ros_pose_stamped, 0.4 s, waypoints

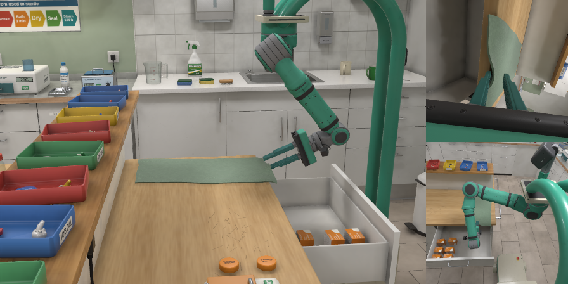R 172 406 908, 92 -1 -38, 38 0 92, 30. Camera 502 2066 1507, -7 -95 -29, -100 8 -1
pose: {position: {x: 0.1717, y: 0.4060, z: 0.9080}, orientation: {x: 0.589, y: 0.586, z: 0.391, w: 0.396}}
gripper: {position: 0.0296}

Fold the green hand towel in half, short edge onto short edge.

gripper: {position: 0.0156}
